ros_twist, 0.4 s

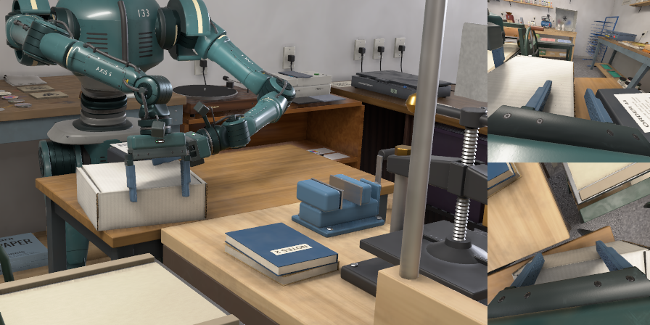R 651 -82 73, 22 0 -98, -4 -100 0, 100. L 458 -29 93, -3 -98 -21, -99 6 -11, 63. Base. Camera 2058 -592 561, -86 43 -27, 44 90 4

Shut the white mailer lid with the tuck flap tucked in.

right_twist: {linear: {x: 0.000, y: 0.000, z: 0.000}, angular: {x: 0.00, y: 0.00, z: 0.00}}
right_gripper: {position: 0.100}
left_twist: {linear: {x: 0.000, y: 0.000, z: -0.009}, angular: {x: -0.01, y: 0.02, z: 0.00}}
left_gripper: {position: 0.063}
cmd_vel: {linear: {x: 0.000, y: 0.000}, angular: {z: 0.000}}
